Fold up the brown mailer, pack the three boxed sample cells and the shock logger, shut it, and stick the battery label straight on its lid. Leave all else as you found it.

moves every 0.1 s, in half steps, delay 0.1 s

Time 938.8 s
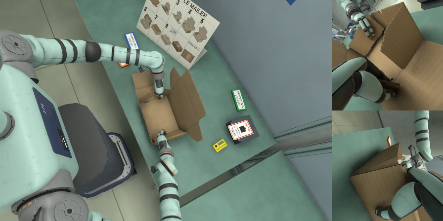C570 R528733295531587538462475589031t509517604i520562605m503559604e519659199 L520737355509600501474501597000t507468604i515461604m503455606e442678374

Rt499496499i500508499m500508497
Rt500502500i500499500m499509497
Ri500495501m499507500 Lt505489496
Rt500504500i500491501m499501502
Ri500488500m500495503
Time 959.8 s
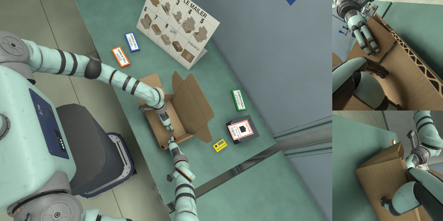C570 R541734287528588537451480585019t510536600i518568605m502566605e527645207 L529739316516598508444503583073t510506604i516420606m504419605e445685359

R499526507 Lt503495501
Lt503494501i502501500
Lt503493501
R499526507494500496500
Lt503494501
Lt503495501i502500500
L502524508
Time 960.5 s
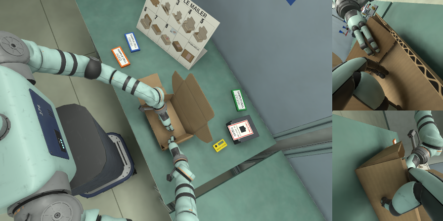C570 R541734287529589537451481585019t510536600i518568605m501566605e527644208 L530739316516598508444503583074t510506604i516420605m504419605e445685359

R499524507497498499500 L499506507
R500520504 L495484504501502502500t503496501
R500518504499498498500 L493450499
R499514503499498498500 L488422499e495492522
R499512503500498500500 L487420506498490501500
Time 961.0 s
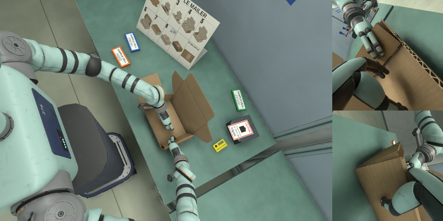C570 R541734287528588538451479584019t511536600i519568605m502566605e527644207 L528732316516598509445502583070t513502604i518420605m504419605e445684361

R499510503500496500500 L492428515496478502500
L497436521495472503500
R499510503500498500500 L499446525493468503500
L496462529492466502500
L493474528494464501500
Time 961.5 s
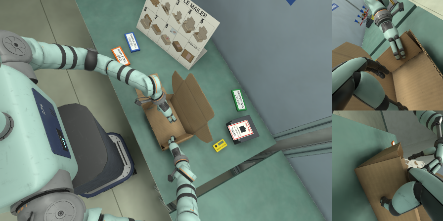C570 R541733287527588539450478584019t511536600i519568605m502566605e527644207 L527714320512599507427504568070t513502604i518420605m504419605e442683367

L491484528495464503500
L491494528495464503500
L491496528496464502500
L490496527496464502500
L490496527496466502500
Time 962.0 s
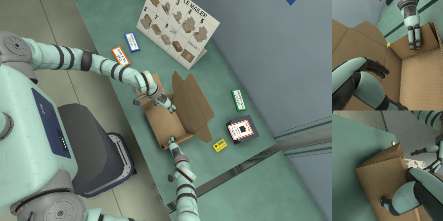C570 R541733287527588539450478584019t511536600i519568605m502566605e527644207 L524711328508600505407506535070t513502604i518420605m504419605e436687368

L491496528497466504500
L490496527497464504500
L490498527496464502500
L490498527496466502500
L490502527495466503500
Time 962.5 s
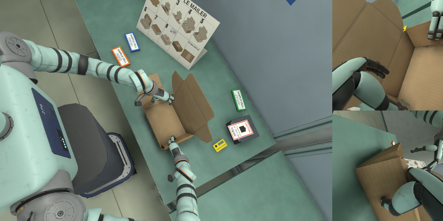C570 R541733287527588539450478584019t511536600i519568605m502566605e527644207 L521711335505600504400505505070t513502604i518420605m504419605e433690365

L492508526496464502500
L495516522497464504500
L497520521497464504500
L496520520499468503500
L497512512501480502500
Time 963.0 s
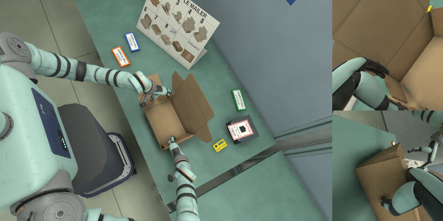C570 R541733287527588539450478584019t511536600i519568605m502566605e527644207 L519715342501600500405501469070t513502604i518420605m504419605e430694358

hold
hold
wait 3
L498496501
hold
L498498501
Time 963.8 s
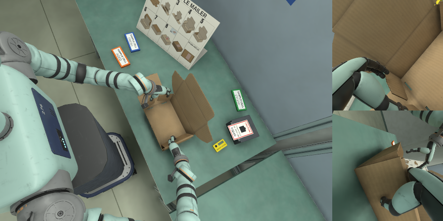C570 R541733287527588539450478584019t511536600i519568605m502566605e527644207 L519716342501600501406501466070t513502604i518420605m504419605e430695357

hold
hold
L499508503500496500500
L498518505500494500500
L499516503
L500508500
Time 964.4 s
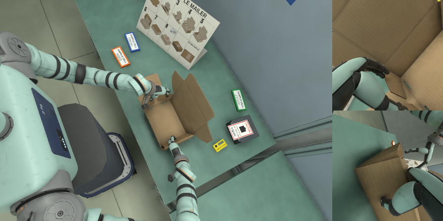C570 R541733287527588539450478584019t511536600i519568605m502566605e527644207 L519718342501600501407501464070t513502604i518420605m504419605e429695357

L500504500
hold
hold
Ri500511500m500511500
Ri500516499m500514500 Lt500501500
Ri500518498m500515500
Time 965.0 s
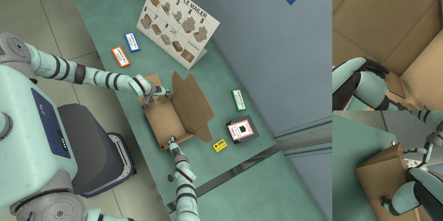C570 R541734287527588539450478584020t511536600i519570606m502568605e527644207 L519719342501600501407501464070t513502604i518420605m504420605e429695357

Ri501514497m499514498 Lm500499501
R496508506i501503499m500500499 Lt501500500
Ri501496501m500493500
hold
L497504504498500501500
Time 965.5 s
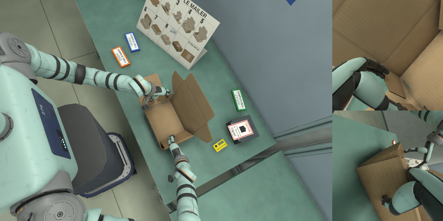C570 R541734287527589538451479584033t511538599i519588603m502580605e527644207 L519719342501600502407502464070t512502604i518420605m503420605e429695357

hold
Lt501500500
hold
Lm500498500
Lt501497500i500503500m500502500
L498510501t500494500i500506500m500505500
L498514501
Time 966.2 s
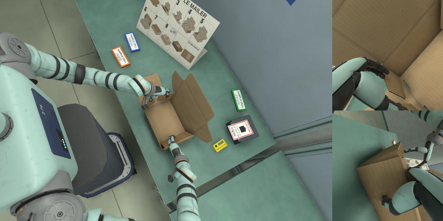C570 R541734287527589538450479584032t511538599i520587604m502578605e527644207 L519719342501600501407502464070t512502604i518420605m503419605e428695357

L498514501498502501500t500494500i500505500m500506500
L496514502t500495500m500506501
L496514502497502504500t501492500i500505500m500503501
Lt502480498i500513499m500507500
Lt503475497i500516499m501508500
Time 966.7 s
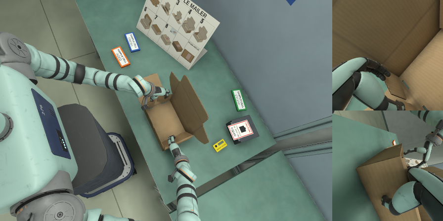C570 R541734287527588538450479584031t511539599i520587604m502577605e527644207 L519720342501600501406502465053t512493604i518428605m503427604e428695357

Lt501486499i500507500m501505501
Lt499515501i500489500m500495502
Lt499520502i500487501m500492503
L496506502m500491502
Lm500490502
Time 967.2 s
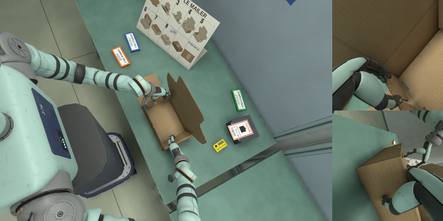C570 R541734287527588538450479584031t511539599i520587604m502577605e527644207 L519720342501600501406502465043t513488604i518431605m503433604e428695357

Li500499500m500490503
R499498503500500500500 L501498502500500500500m500489503
Lm500488503
R500500504m500496500 L499502503m500490501
Rm500493500
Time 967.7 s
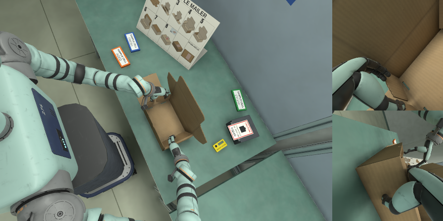C570 R542734287528589536451481585030t512540599i520587604m502578605e527643207 L519720342502600501406502465054t513494604i518428605m503427606e428695357

R497500504i501499500m500490500
Rm500489500 Lm500494501
Ri501500500m500490500 Lm500496501
R495504504505496502500m500494499 L500508500
R494508505510494502500 L498510501496502502500m501498500
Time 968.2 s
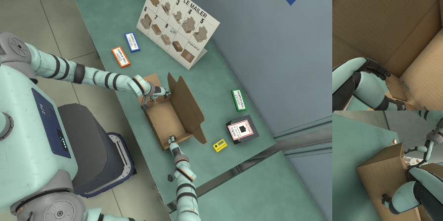C570 R542734287528589536451481585026t512540599i521587603m502570606e527643207 L519720342502600501406503465056t513494604i518428605m503424606e428695357

R494508505 L498512501
R495508504505494502500m500507500 Lm501499501
Rm500512500
Rm501515499 Lm500499502
Rm501511499 Lm500500502
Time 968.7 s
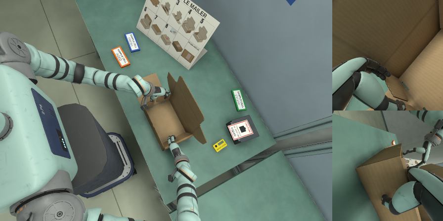C570 R541734287527588538450478584031t512540599i521589603m501578605e527644208 L519720342503600501406503465055t513494604i518428605m504425605e427695358

Rm501501500
Rm500493501 Lm500500502
R494508507t505519489i498496502m501499500 Lm500501502
Rt506519489i497485502m501487500
Rt506520489i498485502m501485500 Lm500502502
